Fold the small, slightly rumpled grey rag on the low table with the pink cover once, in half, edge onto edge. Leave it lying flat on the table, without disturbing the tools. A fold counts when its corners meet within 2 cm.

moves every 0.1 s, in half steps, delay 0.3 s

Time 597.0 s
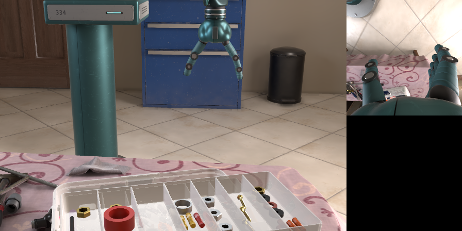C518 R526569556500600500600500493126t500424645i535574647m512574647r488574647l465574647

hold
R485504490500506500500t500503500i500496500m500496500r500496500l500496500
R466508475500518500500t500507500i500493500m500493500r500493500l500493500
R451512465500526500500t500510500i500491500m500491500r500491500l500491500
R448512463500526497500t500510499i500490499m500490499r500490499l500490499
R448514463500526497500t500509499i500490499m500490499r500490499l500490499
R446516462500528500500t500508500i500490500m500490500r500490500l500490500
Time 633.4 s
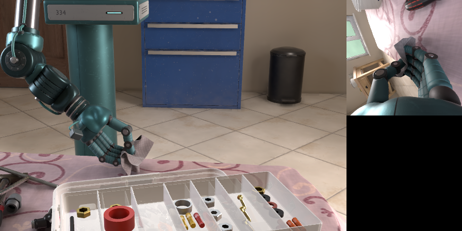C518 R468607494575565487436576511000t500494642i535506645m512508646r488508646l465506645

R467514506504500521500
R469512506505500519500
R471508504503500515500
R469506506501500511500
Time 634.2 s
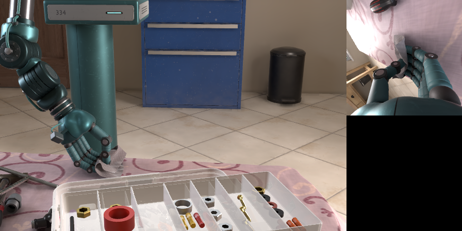C518 R452613497560579489422561514000t500494642i535506645m512508646r488508646l465506645

R497500500502500504500t500502499l500501500
R496498502502500510500t500495501i500506501m500504500r500504500l500506501
R494498501501500511500t500485502i500514501m500512501r500512501l500514501
R494498501503500513500t500480502i500515501m500516501r500516501l500516501
R493498502503500515500t500483502i500513501l500513501
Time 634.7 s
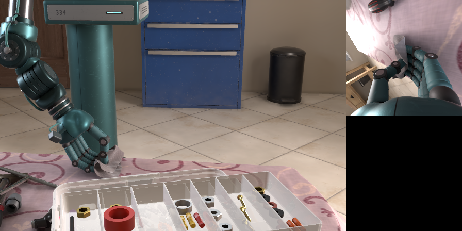C518 R451613497558581490420559514000t500494642i535506645m512508646r488508646l465506645

R492496501503500515500i500508500
R490496502502500517500m500505500r500505500l500504500
R490492502503500518500m500503500r500503500
R489488501504500521500m500501500r500501500
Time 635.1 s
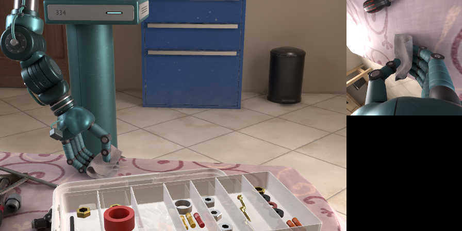C518 R450613497551586491416552515023t500479644i535520647m512521646r488521646l465521646

R487484500504500524500
R487480503504500524500
R485476503505500522500
R485470503505500522500
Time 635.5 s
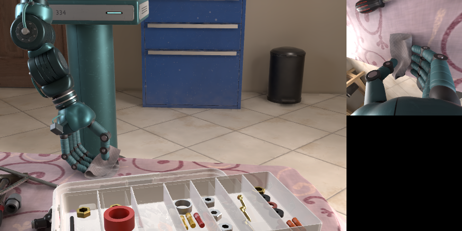C518 R447611498539592493410540516033t500474645i535525646m512525647r488525647l465524646

R485464503504500524500
R482458503504500524500
R482458503505500522500
R489472501
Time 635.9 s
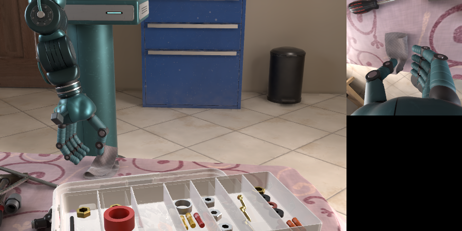C518 R443605499521598496404522517033t500474645i535525646m512525647r488525647l465525646

hold
R500500500500500503500
hold
hold
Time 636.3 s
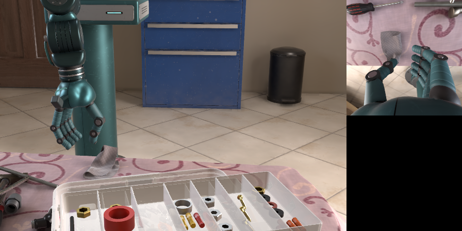C518 R440598499509600498402510518033t500474645i535525646m512525647r488525647l465525646

hold
hold
R523502506501494506500t500504500i500497500m500497500r500497500l500497500
R546502509503488513500t500507500i500493500m500493500r500493500l500493500
R554504510503486515500t500511500i500490500m500490500r500490500l500490500
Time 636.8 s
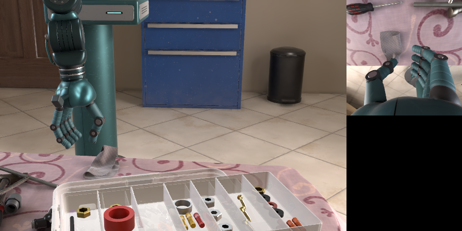C518 R440598499508600498402509518033t500474645i535525646m512525647r488525647l465525646

R544506510503490513500t500511500i500489500m500489500r500489500l500489500
R535508508501494508500t500505499i500499500m500499500r500499500l500499500
R523510506501496506500t500513495i500495498m500495498r500495498l500495498
R512516504t500502500i500498500m500497500r500497500l500498500
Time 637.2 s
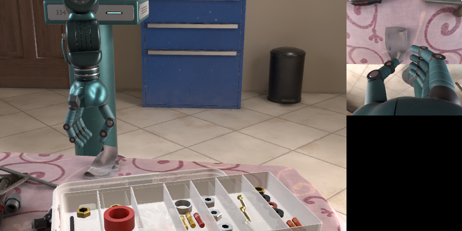C518 R449599501500600500401500510019t500480645i535517647m512518647r488518647l465517647

R506524502499498502500t500504499i500498500m500498500r500498500l500498500
R504532501t500511496i500496499m500496499r500495499l500496499
R502532501500500500500t500500501i500499500m500499500r500499500l500499500
R497532500t500502500i500499500m500498500r500498500l500499500
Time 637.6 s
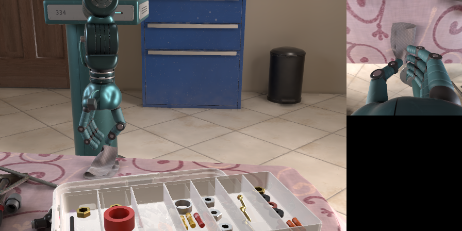C518 R453602502497600501400497508007t500488643i535513646m512513646r488513646l465513646

R496530502t500507497i500496499m500496499r500496499l500496499
R496526502t500497502i500501501m500501501r500501501l500501501
R496524502t500495502i500500501m500501501r500501501l500500501
R497522500
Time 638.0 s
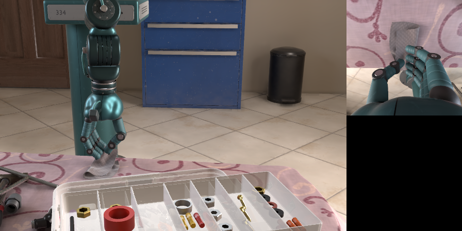C518 R453609502496600501400496507001t500491643i535511646m512511646r488510646l465511646

R500520500
hold
R500504500
hold
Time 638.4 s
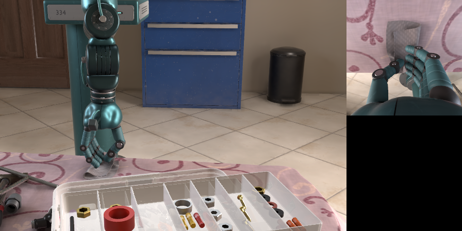C518 R452614503496600501400496507004t500489644i535511647m512511647r488510647l465511647

Rt500498501
Rt500496501i500502500m500502500r500503500l500502500
R497502500t500491501i500505500m500506500r500507500l500506500
R494502501t500489501i500506500m500507500r500509500l500506500
R494502501t500488501i500505500m500505500r500509500
R496502502
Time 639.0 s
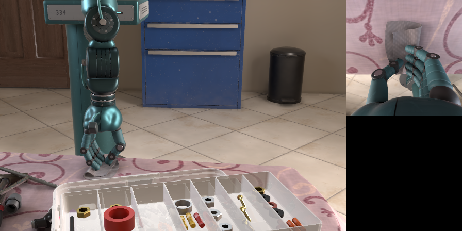C518 R452614503497600500400497507005t500488644i535511647m512511647r488511646l465511647

R496502502t500491502r500501501
R494502501r500498501
Rt500499501i500499500m500499500r500499500l500499500
Rt500505499i500498499m500498499l500497499
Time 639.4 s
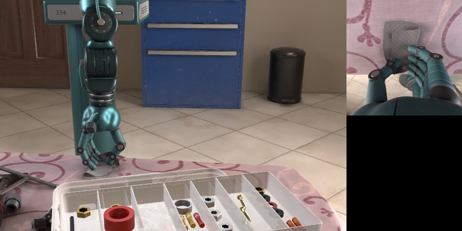C518 R451614503497600500400497507020t500480644i535516646m512517647r488520646l465516647

R500504500500500500500t500509498i500496499m500497499r500499499l500496499
Rm500497499
R499500502500500500500t500505499i500498500
R499488502t500502500m500499500
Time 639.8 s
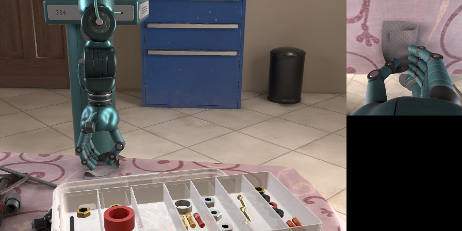C518 R451614503497600500400497507019t500480644i535516646m512516646r488519646l465515646

R497472500t500500501
R496464499t500495502i500504501m500503501r500499501l500504501
R494464501501500498500
R493470499
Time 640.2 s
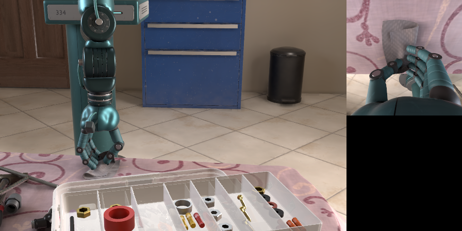C518 R451614503497600500400497507012t500486643i535513646m512514646r488518646l465513646

R494486501
hold
hold
R494490501
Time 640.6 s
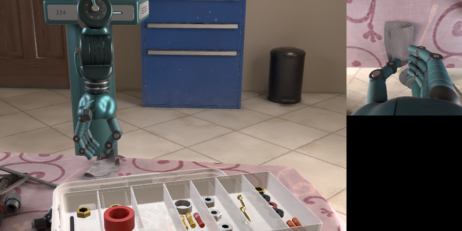C518 R449606503498600500400498507016t500482644i535516647m512516646r488517647l465516647

R489478501498500499500
R480470502500500497500
R475472503
R480482502
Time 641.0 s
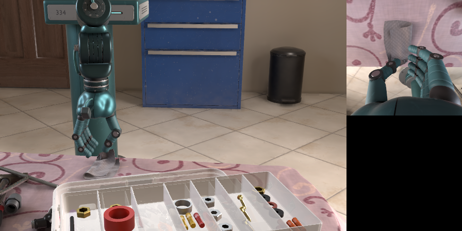C518 R449605503498600501400498507017t500481644i535517647m512517646r488517647l465517647

R492492501
hold
hold
R505502494500474500500
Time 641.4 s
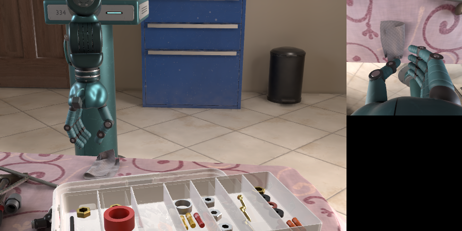C518 R444600503499600500400499507017t500481644i535517647m512517646r488517647l465517647

R509502489500448500500
R509500486500438500500
R507500488500440500500
R509500486500442500500
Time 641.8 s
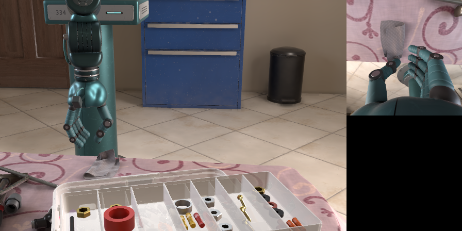C518 R445600502499600500400499494017t500481644i535517647m512517646r488517647l465517647

R509500486500444500500
R507500488500446500500
R506502489500448500500
R508502491500450500500
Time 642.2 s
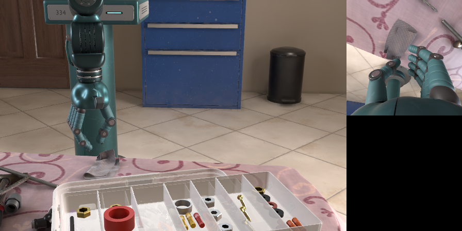C518 R447600499499600500413499451017t500481644i535517647m512517646r488517647l465517647

R508502491498452499500
R506500489498456499500
R506500489500456500500
R506502489500458500500
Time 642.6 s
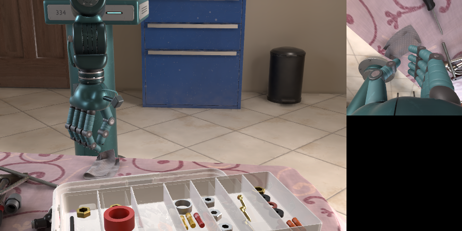C518 R448600497499600500434499425017t500481644i535517647m512517646r488517647l465517647

R506502489500462500500
R506502489499464502500
R506502492499464502500
R505502494500468500500
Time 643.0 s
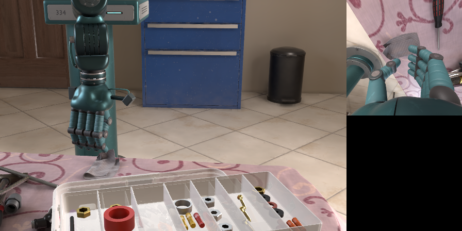C518 R450600495500600499466499406017t500481644i535517647m512517646r488517647l465517647

R505502491500472500500
R505502491500474500500
R505502494500474500500
R505504494500476500500
